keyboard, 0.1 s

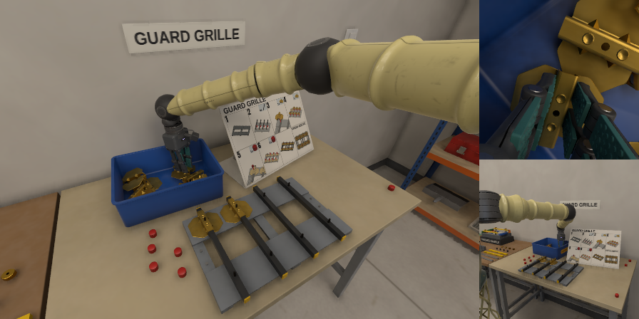R -208 515 671, 10 99 -7, -44 -2 -90, 20. Base. Camera 555, 1 58 81, 100 -1 0

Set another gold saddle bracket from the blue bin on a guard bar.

> x20
